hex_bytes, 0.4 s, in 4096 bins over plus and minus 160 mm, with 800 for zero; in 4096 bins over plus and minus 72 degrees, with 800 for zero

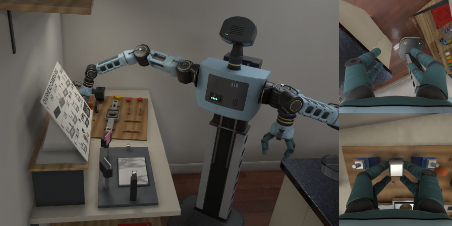R -436 873 1694, -28 96 -1, -4 0 100, 23, tips 19 -18 131, 19 21 131, -19 18 131, -19 -18 131. L 478 679 1047, 0 100 0, -89 0 46, 60, tips 19 38 131, 19 -38 131, -19 -37 131, -19 38 131. Base. Camera 978, 4 46 89, 100 -9 0

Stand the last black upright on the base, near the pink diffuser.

800800800800800800F578009677328005FC6A98006046B78009FC6B780080080080080080075D800800800800800800800800800800800800800800800
